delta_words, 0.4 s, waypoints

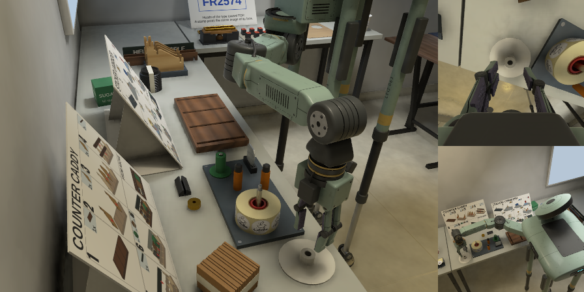R 191 524 506, 0 100 0, -61 0 79, 50. Base. Camera 612, 1 55 84, 100 -2 0

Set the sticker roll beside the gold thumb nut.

R left 38 up 60 away 43 tipaway 1 open 56 B500500500
